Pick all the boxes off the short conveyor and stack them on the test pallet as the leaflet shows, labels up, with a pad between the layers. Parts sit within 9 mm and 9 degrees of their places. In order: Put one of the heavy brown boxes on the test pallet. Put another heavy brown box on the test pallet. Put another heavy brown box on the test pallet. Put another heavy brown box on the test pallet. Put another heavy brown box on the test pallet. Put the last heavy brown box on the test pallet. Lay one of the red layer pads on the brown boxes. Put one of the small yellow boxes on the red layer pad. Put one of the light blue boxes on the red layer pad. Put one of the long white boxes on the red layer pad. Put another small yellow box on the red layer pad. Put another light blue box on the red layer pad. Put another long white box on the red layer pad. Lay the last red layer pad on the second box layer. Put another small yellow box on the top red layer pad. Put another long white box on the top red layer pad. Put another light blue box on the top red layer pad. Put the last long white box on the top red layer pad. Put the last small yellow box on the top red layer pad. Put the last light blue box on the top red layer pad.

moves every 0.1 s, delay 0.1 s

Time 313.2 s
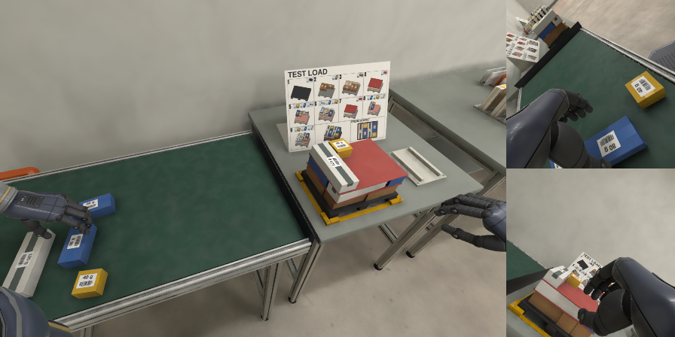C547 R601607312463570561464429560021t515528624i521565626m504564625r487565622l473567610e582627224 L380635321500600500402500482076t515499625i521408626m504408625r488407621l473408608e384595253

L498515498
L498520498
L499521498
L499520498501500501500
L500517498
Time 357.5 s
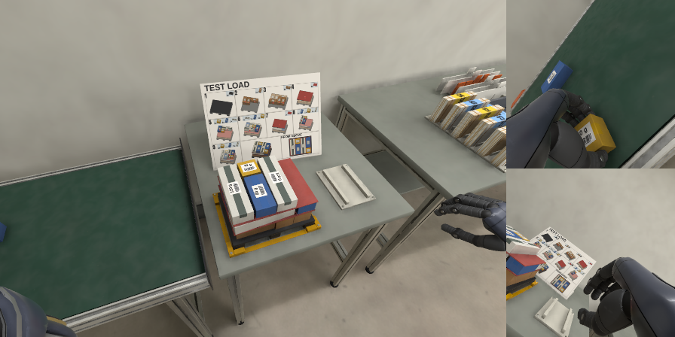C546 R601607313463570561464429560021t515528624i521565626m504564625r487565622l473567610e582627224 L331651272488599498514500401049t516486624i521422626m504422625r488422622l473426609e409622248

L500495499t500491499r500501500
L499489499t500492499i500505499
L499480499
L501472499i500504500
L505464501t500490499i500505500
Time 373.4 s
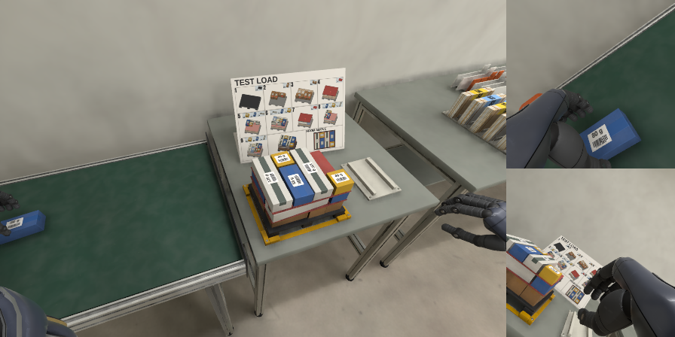C547 R601607312464570561464429560021t515528624i521565626m504564625r487565622l473567610e582627224 L330643336500600500542500409076t515499624i521408626m504408625r487407621l473406607e375573245

L501514498
L500508499e501502503
L500505499
hold
hold
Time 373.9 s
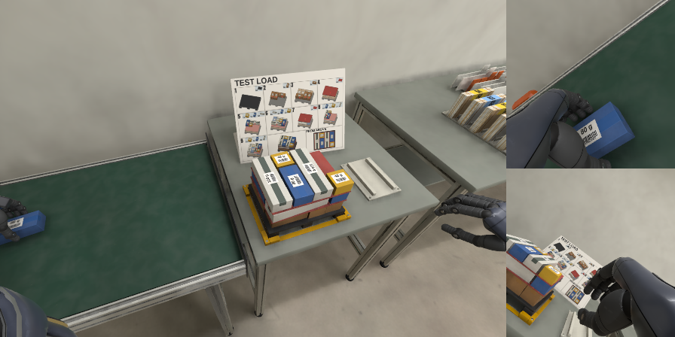C547 R601607312464570561464429560021t515528624i521565626m504564625r487565622l473567610e582627224 L330651336500600500542500409076t515499624i521408626m504408625r487407621l472406607e376577247

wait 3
L501498499
hold
L501499499
hold
hold
Lt500492500i500506500m500509501r500509500l500508502
Lt500489500i500510499m500512500r500512500l500511502
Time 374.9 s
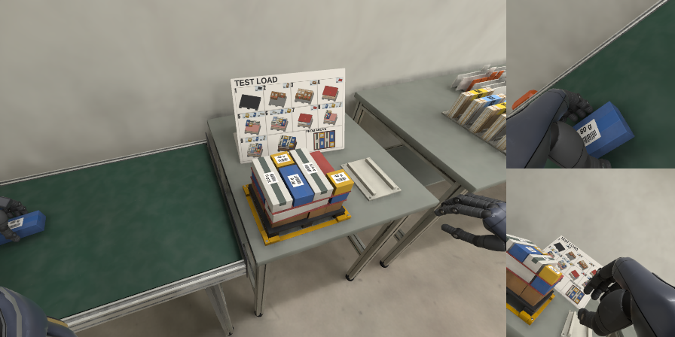C547 R601607312464570561464429560021t515528624i521565626m504564625r487565622l473567610e582627224 L330650336500600500542500409076t515499624i521408626m504408625r487407621l473406607e376576247

Lt500489500i500510500m500512500r500512500l500508501
Lt500491500i500505500m500505500r500505500l500504500
Lt500497500i500505500m500504500r500504500l500504500
Lt500502500i500501500m500501500r500504500l500505500
Lt501494499i500504499m500503499r500505500l500505500
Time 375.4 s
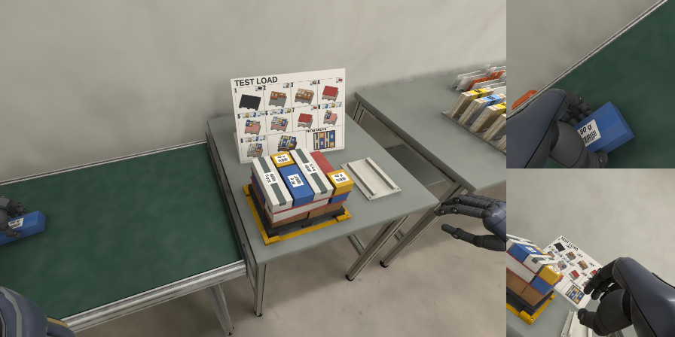C547 R601607312464570561464429560021t515528624i521565626m504564625r487565622l473567610e582627224 L330650336500600500542500409052t515487625i521420626m504420626r487420622l473419609e376576247

Lt501484498i500507499m500504499r500502500
Lt501478497i499510499m500505499r500503500
Lt501480497m500505499r501504499
Lt500480497i500512499m500508499l500503500
Lt500482497
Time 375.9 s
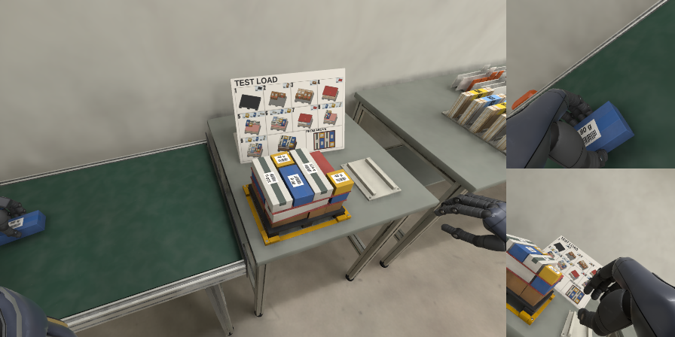C547 R601607312463570561464429560021t515528624i521565626m504564625r487565622l473567610e582627224 L330650336500600500542500409049t516485624i521421625m504421625r487422622l473423609e376576247

Lt499484498i500510499m500507499r500503500
Lt499487498i500507499m500505499r500502500
Lt499490498i500506499m500504499
L501496499t498493499i500504499m500503499
L501492499
L501484499
L501476499t500488499i500505500
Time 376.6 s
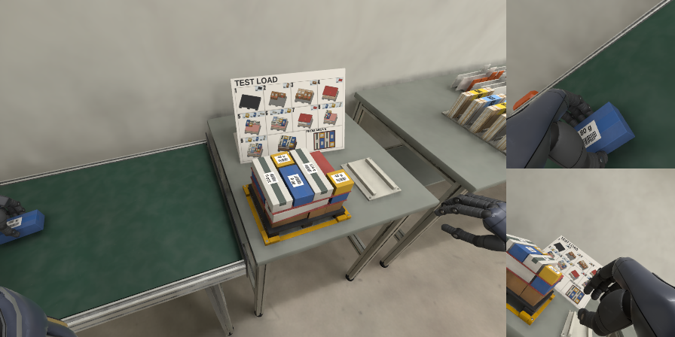C547 R601607312464570561464429560021t515528624i521565626m504564625r487565622l473567610e582627224 L330648336500600500542500409050t515487624i521422625m504422625r487423622l473425609e376576246

L504467499t500487499m501504500
L507459500500502500500t500486499i500506500e496474492
L518459501500505500500t500487498
L533466503500509500500t500489499i500505499m500504499
L543476505500512500500t499491499
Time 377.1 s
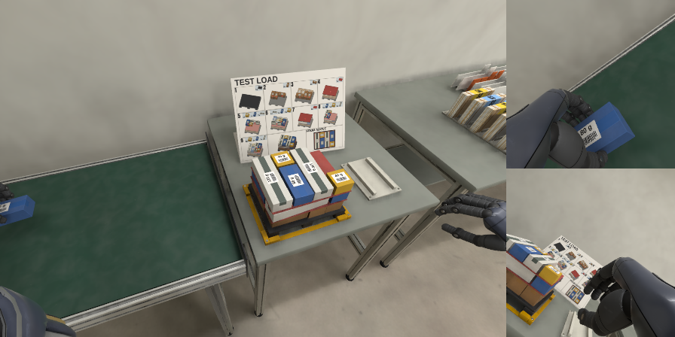C547 R601607312464570561464429560021t515528624i521565626m504564625r487565622l473567610e582627224 L338628337500600500535500406049t515486624i521422625m504422626r487423622l473425609e374563240

L548484507500514500500t499492499i500504499m500503499e500489493
L550488508500514499500i500503500
L551489508500514499500t500490499i500504500
L551489507500514500500t500488499e499492502
L551489506500514500500i499505500
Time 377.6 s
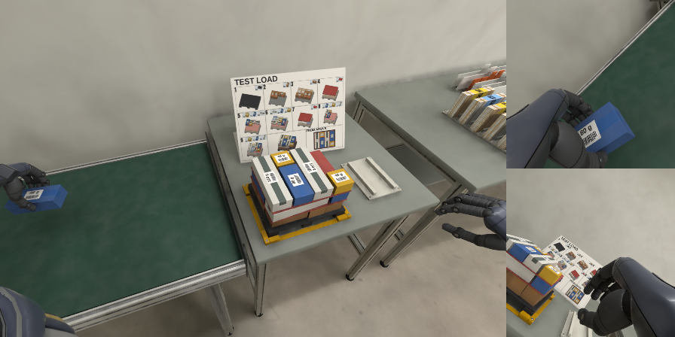C547 R601607312464570561464429560021t515528624i521565626m504564625r487565622l473567610e582627224 L365621341499600500510500400049t515487624i521422625m504422625r488423622l473425609e374558238

L550489506500514499500
Re500501500 L550489507500514499500t500489499m500504499e499495510
L550489508500515500500
L551490507500515500500t500491499e500494516
L551489506500514500500i500504499
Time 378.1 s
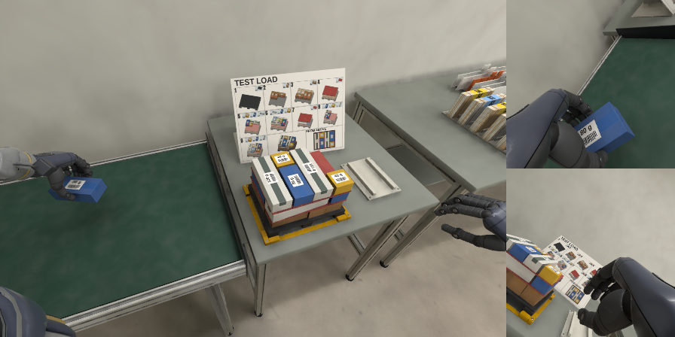C547 R601607312463570561464429561021t515528624i521565626m504564625r487565622l473567610e582627224 L390617345499600500485500401049t515486624i521422626m504422625r487423622l473425609e374556242

L551488506500514499500m500503499e501494521
L551488507500514499500t499491499
L551490508500514500500t499490499m500503500
L550490507500514500500t500489499i500505500e504496529
L550489507500514499500t500488499m500504500
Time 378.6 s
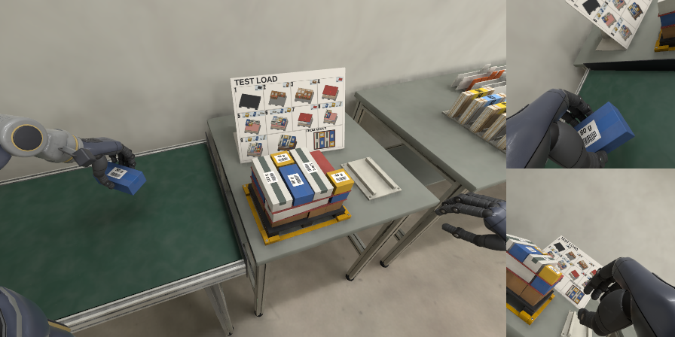C547 R601607312464570561464429560021t515528624i521565626m504564625r487565622l473567610e582627224 L420610349499600499457499410049t515487624i521422625m504422626r487423622l473425609e375552257

L550489507500514499500m500504499e507496532
L551490507500514500500t500490499
L551490508501513500500t499491499i500504499m500503499
L550492507501512499500t499492499e514497535
L549494507500512499500t499493499
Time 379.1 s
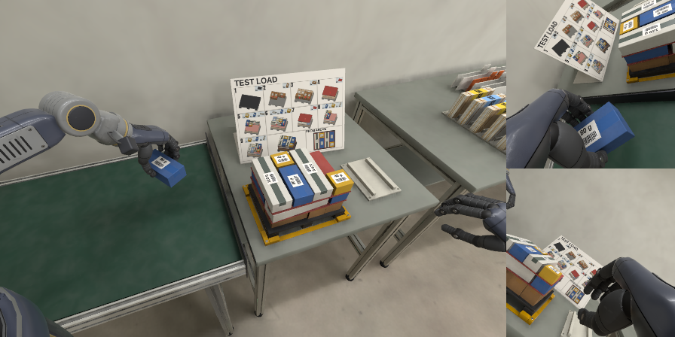C547 R601607312463570561464429561021t515528624i521565626m504564625r487565622l473567610e582627224 L448606354500600500436500424049t515487624i521422625m504422625r487423622l473425609e380550275

L549496508500512500500t500492499
L551498507500511500500t500490499e523499538
L552499506500510500500t500488499i500505500
L552500506501509500500
L552501507501509499500m500504500e532502534
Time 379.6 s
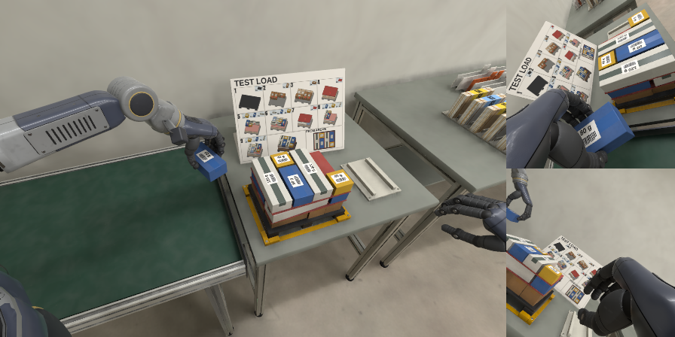C547 R601607312463570561464429561021t515528624i521565626m504564625r487565622l473567610e581627224 L473605358499600499422499437049t515487624i521422625m504422625r488423622l473425609e390550291

L552500507500510499500
L551499507500510500500t500490499
L551498507501510500500t500491499i500504499m501503499e539503528
L550499507501510500500t500492500
L549499507501509500500t500493500i500503500
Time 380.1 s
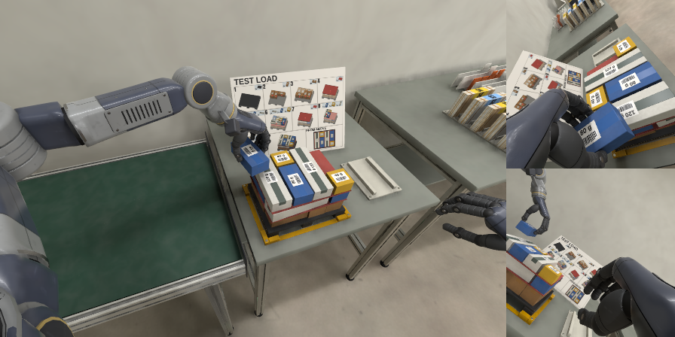C547 R601606312464570561464429560021t515528624i521565626m504564625r487565622l473567610e582627223 L501605362499600500412499453049t515487624i521422625m504423626r488423622l473425609e409551308

L550499507500509499500t500492499e546506520
L548498506500509499500t500489499i500504500
L543498505501508500500
L535498504501507500500t500490499m500503499
L527499503501506499500t500491499
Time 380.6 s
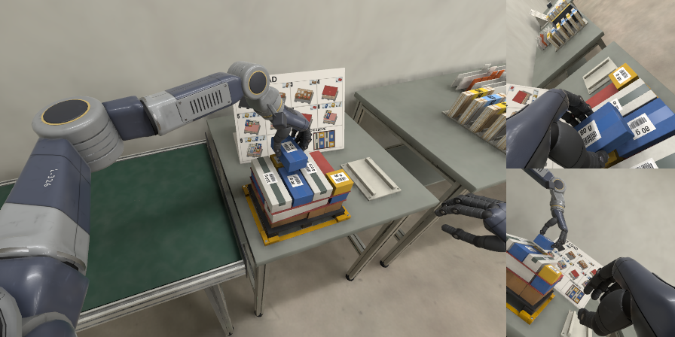C547 R600607312463570561464429561021t515528624i521565626m504564625r487565622l473567610e581627223 L528605366499600499405499469049t515487625i521422626m504422625r488423622l473425609e437556319

L519500503501504499500
L511499502
L505498500500501500500
hold
L499499499
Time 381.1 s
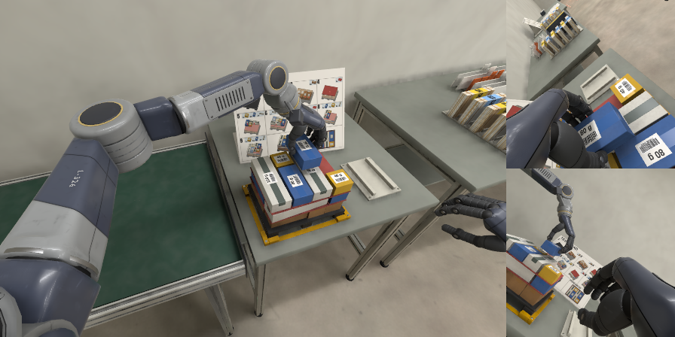C547 R600607312463570561464429560021t515528624i521565626m504564625r487565622l473567610e581627223 L534605367499600500404499473049t515487624i521422626m504422625r488423622l473425609e444557320

hold
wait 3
L498499499e501497500
hold
L498499500
hold
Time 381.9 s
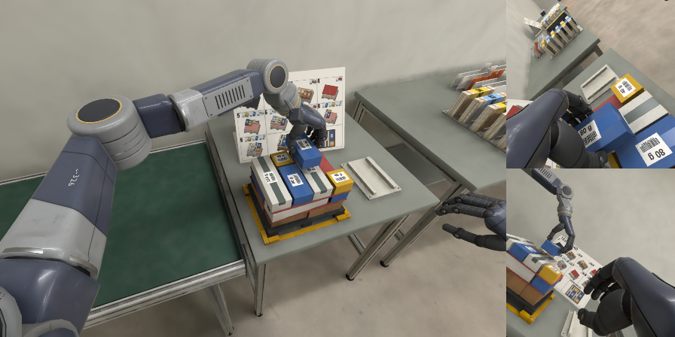C547 R600606312463570561464429560021t515528624i521565626m504564625r487565622l473567610e581627223 L534605367499600500404499473049t515487624i521422626m504422625r488423622l473425609e444556320

hold
B500499500
B504491500
B512478500
B518465501
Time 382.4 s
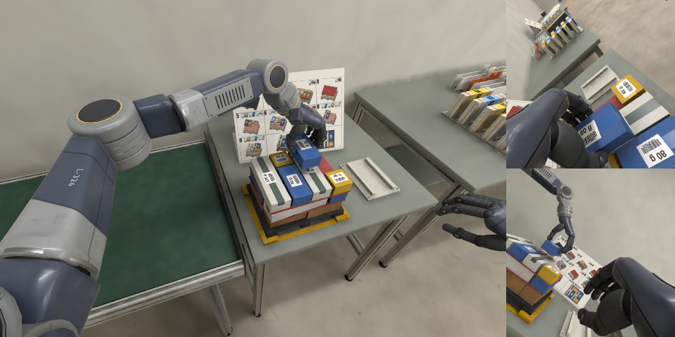C546 R601606312464570561464429560021t515528624i521565626m504564625r487565622l473567610e582627224 L535605368500600500404500473049t515487624i521422626m504422625r488423622l473425609e445556320

B521459501
B520460500
B516469500
B508484501
hold
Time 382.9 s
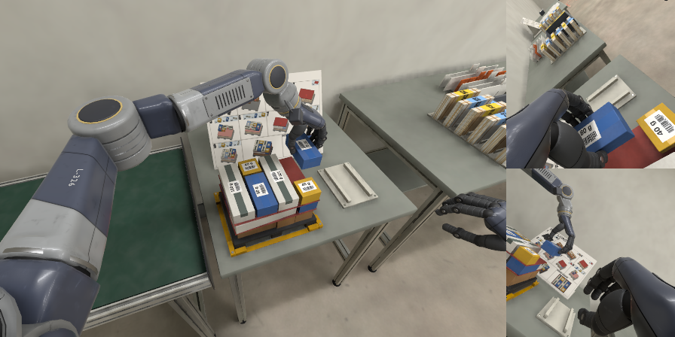C547 R599607312463570561465429561021t515528624i521565626m504564625r487565622l473567610e578627222 L533605367499600499404498473049t515487624i521422626m504422625r488423622l473425609e441556318

hold
hold
hold
hold
hold
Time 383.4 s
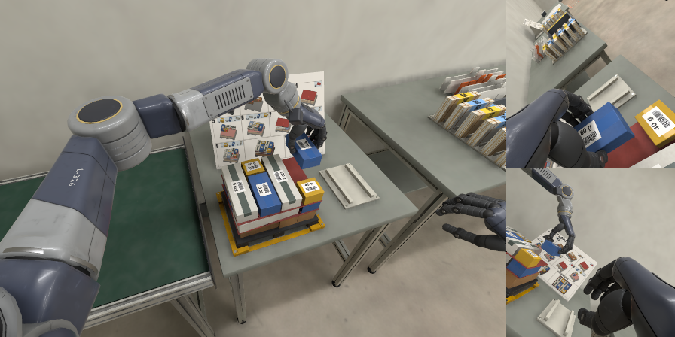C547 R601606312464570561464429560021t515528624i521565626m504564625r487565622l473567610e582627223 L534605368500600500404499473049t515487624i521422626m504422625r488423622l473425609e445556320

hold
L496498498
hold
hold
L500502499
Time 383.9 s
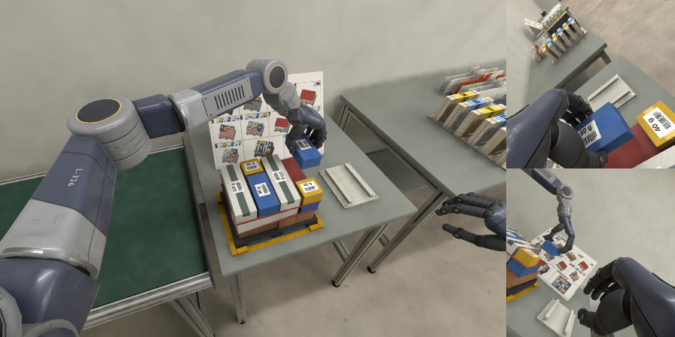C547 R601606312463570561464429560021t515528624i521565626m504564625r487565622l473567610e582627223 L534605367499600500404499473049t515487624i521422626m504422625r488423622l473425609e444556320

L499505499
L498511499
L497516499
L497518499
L498516499501500499500
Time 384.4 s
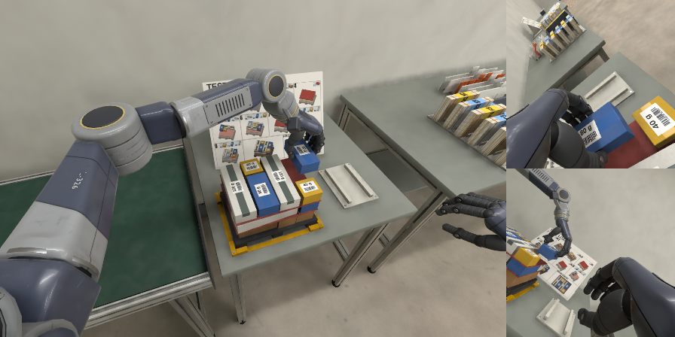C547 R600606312463570561464429560021t515528624i521565626m504564625r487565622l473567610e581627223 L534611367499600499404499473049t515487624i521422626m504422625r488423622l473425609e444559320

L499511498
L499506498
L499502499
hold
hold
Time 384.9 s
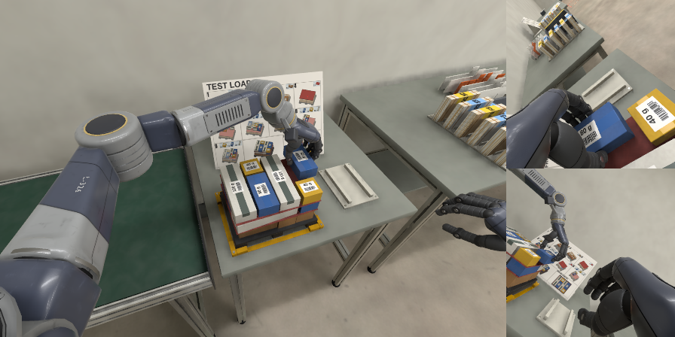C547 R600607312463570561464429560021t515528624i521565626m504564625r487565622l473567610e581627223 L534616367500600500404500473049t515487624i521422626m504422625r488423622l473425609e443562319

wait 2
L499502495
L499505493
L499507494e499501500
L500507495
L499505497
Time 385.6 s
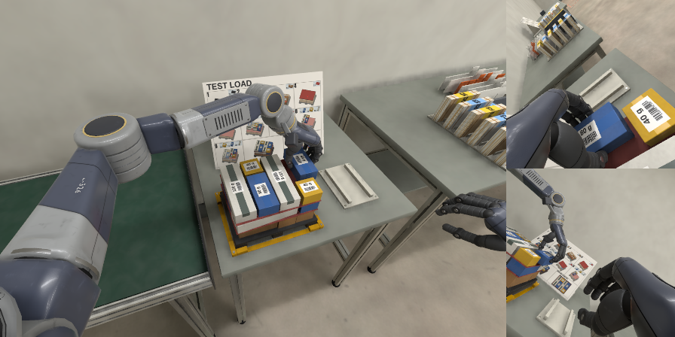C547 R600607312463570561464429560021t515528624i521565626m504564625r487565622l473567610e581627223 L534618366500600500404500473049t515487624i521422626m504422625r488423622l473425609e442563319

L499503498
L499501499500500500500
hold
hold
Lt500493500i500503500m500502500r499501500
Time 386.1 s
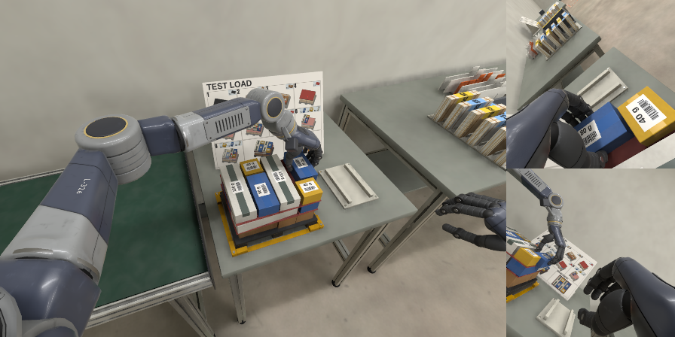C547 R600607312463570561464429560021t515528624i521565626m504564625r487565622l473567610e581627223 L534620365500600500404500473052t515488625i521421626m504422625r487422622l473425609e442563319

Lt500498500i500501500m500501500r500501500
Lt500501500i500499500m500499500r500499500l500499500
Lt500502500i500498500m500498500r501498500l500497500
Lt500503500i500496500m500496500r500496500l500496500
Lt500503500l500496500
Lt500502500i500497500m500497500r500496500l500496500
Lt500500499r500497500l500493500
Lt500499500l500495500
Ll500497500
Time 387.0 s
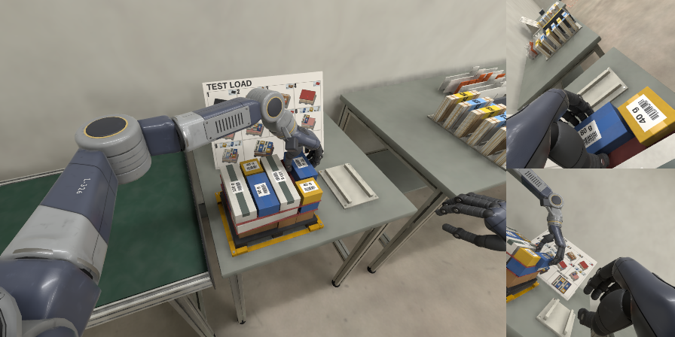C547 R600607312463570561464429560021t515528624i521565626m504564625r487565622l473567610e581627223 L534620365500600500404500473058t515491624i521417626m504418625r488417622l473418610e442563319

Lt500499500l500499500
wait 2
L499499499499500504500
L499498499498500508500
L501497499497499511500
L501497499496499512500
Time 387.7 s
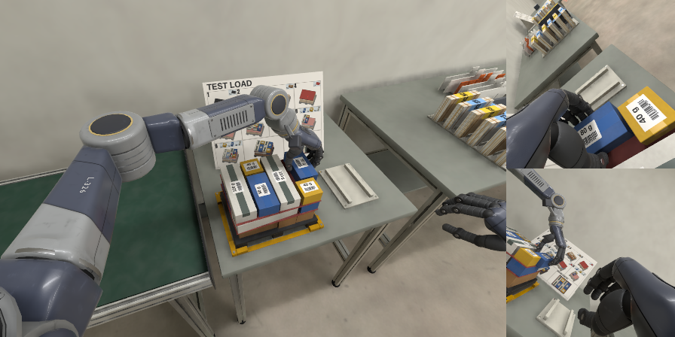C547 R601607312463570561464429560021t515528624i521565626m504564625r487565622l473567610e582627223 L534620365494600499404494473057t515489624i521417626m504417625r487417622l473414609e446562320

L502496499496500513500
L501496499497500513500
L501496500497500511500
L499497499498500509500
L496498498499500505500
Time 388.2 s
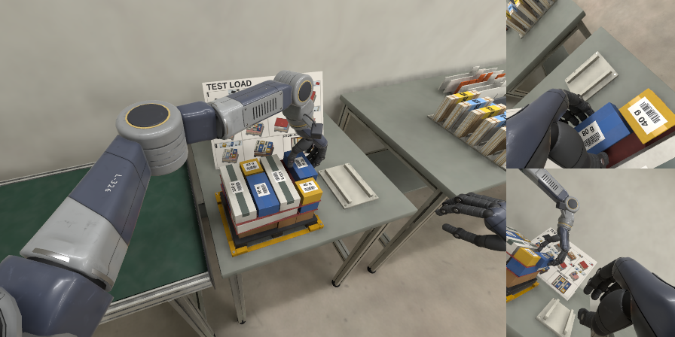C547 R600607312463570561464429560021t515528624i521565626m504564625r487565622l473567610e581627223 L534618365470595491409469474057t515489624i521417626m504417625r487417622l473414609e464557318

L492499497500500502500
L490500497
L491500497
L493499497
L494499497e495497501
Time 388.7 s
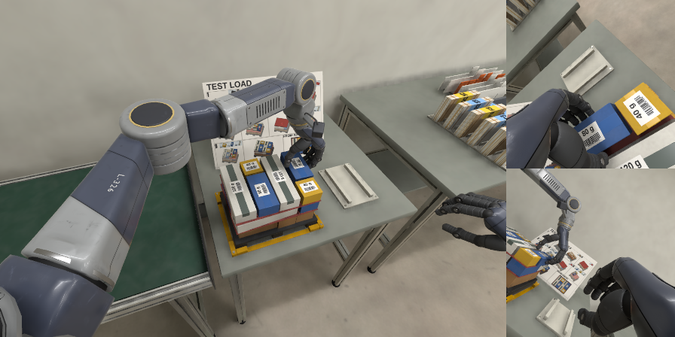C547 R600607312463570561464429560021t515528624i521565626m504564625r487565622l473567610e581627223 L531618364467594491410466474057t515489624i521417626m504417625r487417622l473414609e461556319

L495499497
L495500498
L496500498
hold
hold
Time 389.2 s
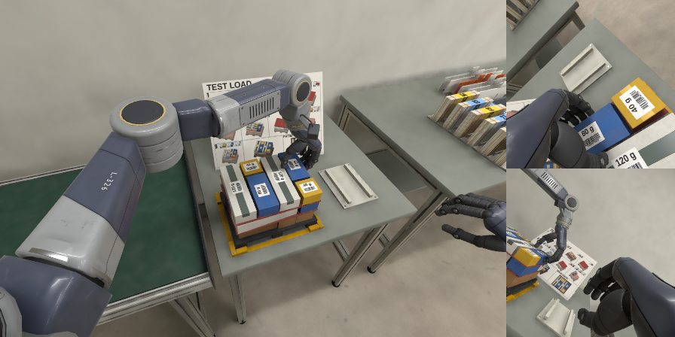C547 R600607312463570561464429560021t515528624i521565626m504564625r487565622l473567610e581627223 L529618364467594491410466474057t515489624i521417626m504417625r487417622l473414609e458556319

hold
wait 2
Rt500492500i500508500m500509501r500509500l500509500 L501495499t500508500i500492500m500491500r500492500l500495499
Rt500483500i500517500m500514501r500517500l501513500 L503489499500500499500t500517500i500484500m500481499r500485500l500488496
Rt500476500i500523500m500520501r500524500l499523499 L502480498501500497500t500518500i500482499m500477499r500482500l500485495
Rt500474500i500526499m500523500r501521501l499524495 L497472497501499495500t500516499m500485500l500488495
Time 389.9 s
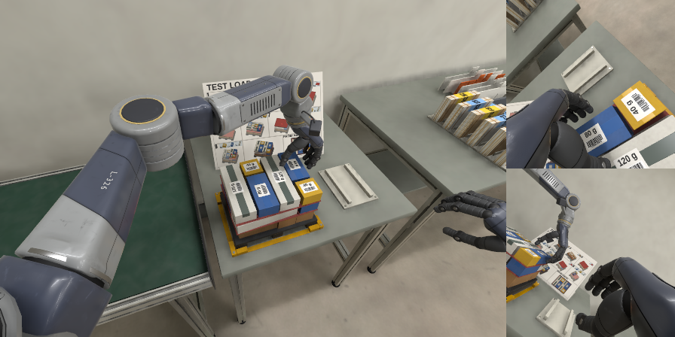C547 R600607312463570561464429560043t515518625i521577626m504575626r487577622l473578610e581627223 L530615363468594491409467474081t515501625i521405626m504404625r487406622l473406607e459555319

Rt500478499i500525498m500527499r501525500l500519494 L488465493502498493500i500494499m500494500r500492500e472482501
Rt500485499m500521499r500518499l500513494 L478464488502496493500i500496499r500495500l499496498
Rt500490498 L465476482502493494500
Rt500495499 L455490478501490496500e439488491
L450499475501489497500
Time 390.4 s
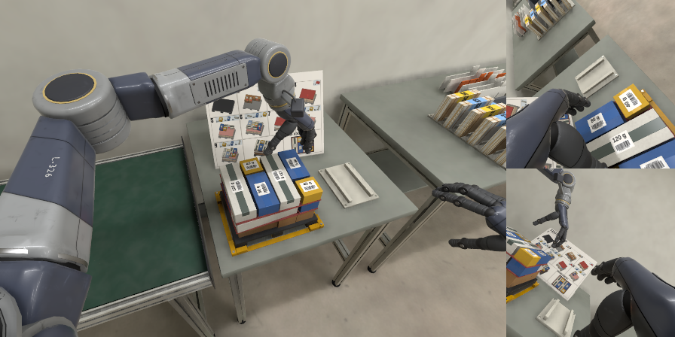C547 R600606312463570561464429560096t515489623i521606624m504606625r487607622l472603603e582627223 L519599358479598493409478465096t515512623i521395624m504394625r487393622l472396602e440545318

L451500474501489497500e443490480
L452500475500489497500
L452500476500489498500
L452500475501489498500
L453499474501489498500e453515467
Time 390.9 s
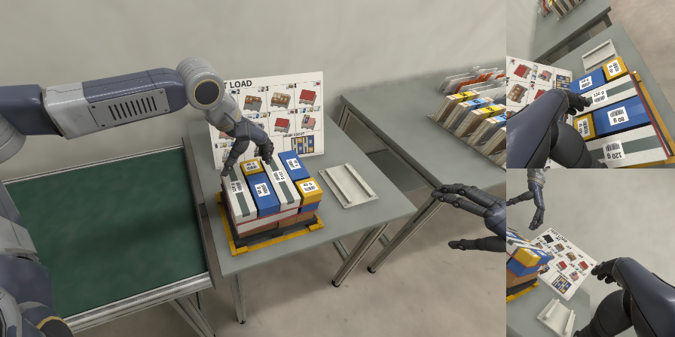C547 R601607312463570561464429560096t515488623i521606624m504606625r487607621l472603603e582627223 L491600343487599491419484444096t515512623i521394624m504394625r487393622l472396602e404541303

L453498474501489498500e456523464
L453498475501489498500
L453498474501490498500
L452498473502490498500
L452498473502489499500e471504440
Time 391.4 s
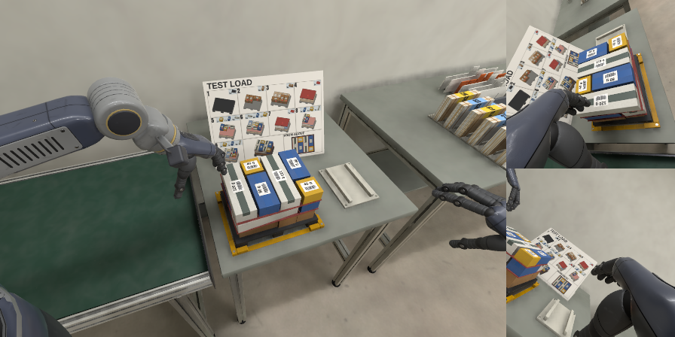C547 R601606312463570561464429560096t515488623i521606624m504606625r487607621l472603603e582626224 L465599330494600493431491428096t515512623i521394624m504394625r487393622l472396602e381548277

L452498474501489499500
L452499474501489499500e483509433
L453500474502489498500
L454501475502489499500e497513429
Re499498500 L456500476502490499500e504519435
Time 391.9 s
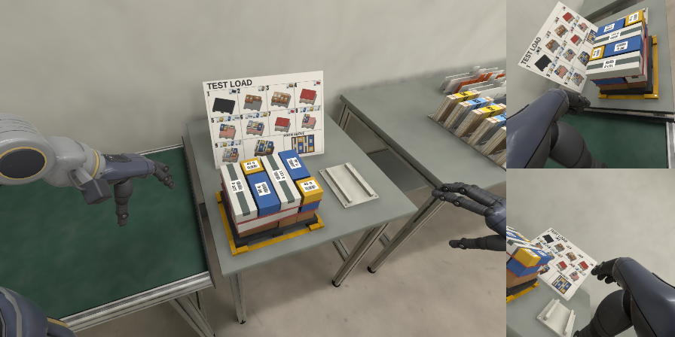C547 R601606312463570561464429560096t515488623i521606624m504606625r487607621l472603603e582626224 L442598318498600496446496416096t515512623i521394624m504394625r487393622l472396602e374553247

L465499481501492499500e508551460
L474499487501494500500e512577487
L478500491501495500500e518577502
L478500491500495500500e521564507
L479501490500495500500e523553509
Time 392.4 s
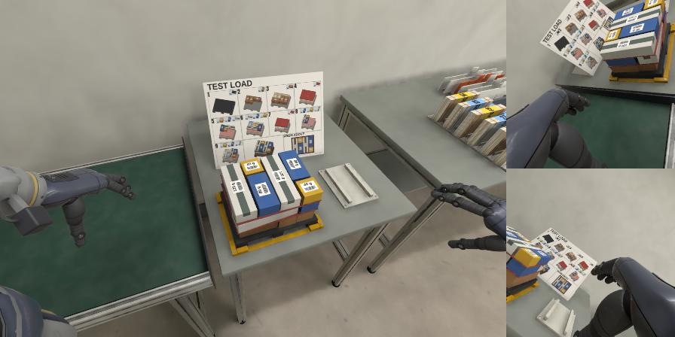C547 R601606313463570561464429560096t515488623i521606624m504606625r487607621l472603603e582627224 L426599310500600499458499409096t515512623i521394624m504394625r487393622l472396602e379582228

L482500490500496500500e520539508
L488500492500497500500e513523506
L493500495
hold
hold
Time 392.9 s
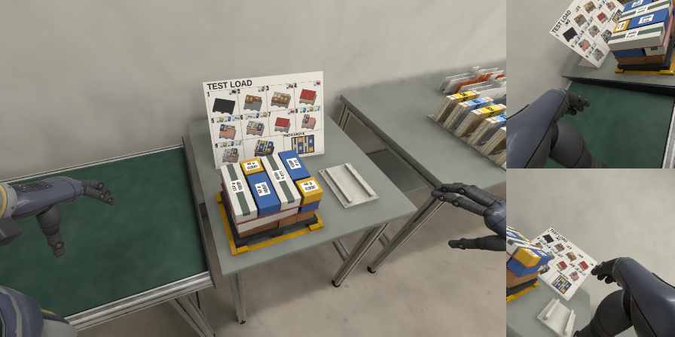C547 R601606313463570561464429560096t515488623i521606624m504606625r487607621l472603603e582627224 L419599306501600500463500407096t515512623i521394624m504394625r487393622l472396602e388600230

hold
hold
hold
L502500499
hold
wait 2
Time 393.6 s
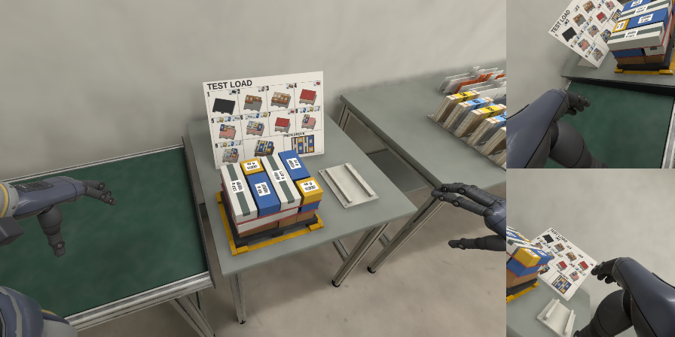C547 R601606313463570561464429560096t515488623i521606624m504606625r487607621l472603603e582627224 L419599306500600500463500407096t515512623i521394624m504394625r487393622l472396602e388600231

hold
hold
hold
hold
hold
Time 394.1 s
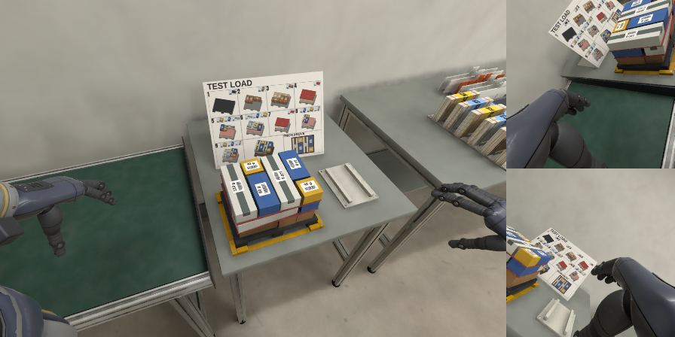C547 R601606313463570561464429560096t515488623i521606624m504606625r487607621l472603603e582627224 L419599306500600500463500407096t515512623i521394624m504394625r487393622l472396602e388600231

hold
hold
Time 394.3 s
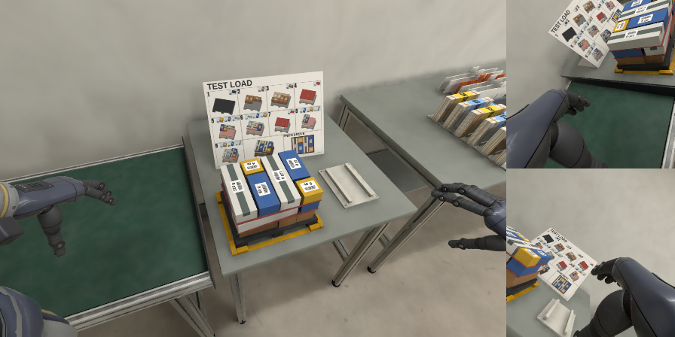C547 R601606313463570561464429560096t515488623i521606624m504606625r487607621l472603603e582627224 L419599306500600500463500407096t515512623i521394624m504394625r487393622l472396602e388600231

hold
hold
hold
hold
hold
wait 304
done
